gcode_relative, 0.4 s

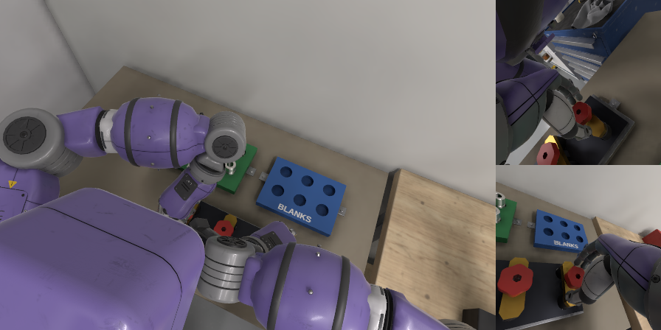R 423 -94 102, 0 0 -100, 86 -51 0, 52, tips 15 13 124, 24 80 126, 6 80 126, -10 41 62. L 423 96 101, 0 0 -100, 92 -39 0, 52, tips 16 -13 125, 23 -80 125, 6 -80 125, -10 -41 62. Camera 262 -84 709, 46 15 -87, 42 -91 7

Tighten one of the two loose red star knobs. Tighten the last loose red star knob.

T1 G91 G1 X-0.5 Y-0.3 Z0.6 A-0.1 B0.2 C35.9 S51.3
T1 M100 (thumb) 0.2 1.7 0.0
T1 M100 (ring) 0.0 -0.2 1.0
T2 G91 G1 X-0.4 Y-0.2 Z-0.1 A0.0 B0.0 C35.9 S51.4
T2 M100 (ring) 0.0 0.5 1.1
